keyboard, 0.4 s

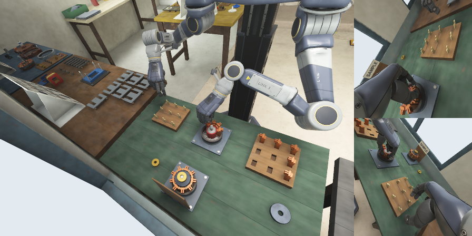R -157 513 614, 0 100 0, -4 0 -100, 52, tips 15 14 124, 24 81 126, 6 81 125, -10 40 66, -21 39 59. L 36 567 431, 2 99 -14, 94 3 34, 6, tips 16 -32 124, 15 -62 125, 6 -44 73, -10 -40 65, -21 -39 59. Base. Camera 1441, -13 77 63, 99 17 0

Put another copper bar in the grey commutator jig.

R> x1 L> d1 r13 z2 thumb 0 2 0 index 0 -1 -1 ring 0 -1 1
